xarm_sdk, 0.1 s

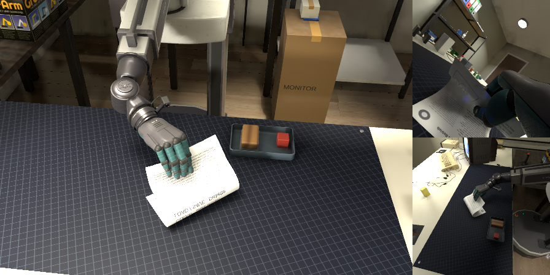R 681 169 74, 39 42 -82, 55 61 57, 0, tips 15 41 122, 21 59 122, 4 53 122, -12 51 120, -28 53 107. Camera 1291 281 725, -74 -8 -67, -11 99 0
arm.set_servo_cartesian([680.9, 169.1, 74.2, 145.1, 0.3, 137.5])
arm.set_gripper_position(0)
arm.move_thumb(15.0, 41.4, 121.8)
arm.move_index(20.9, 58.8, 122.0)
arm.move_middle(4.2, 53.5, 122.4)
arm.move_ring(-12.3, 51.2, 119.6)
arm.move_little(-28.1, 52.8, 106.8)

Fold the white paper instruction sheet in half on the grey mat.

arm.set_servo_cartesian([681.0, 168.7, 71.7, 146.0, 0.3, 137.0])
arm.move_thumb(15.1, 41.6, 121.8)
arm.move_index(20.9, 58.9, 121.8)
arm.move_middle(4.2, 53.9, 122.1)
arm.move_little(-28.1, 52.8, 106.7)
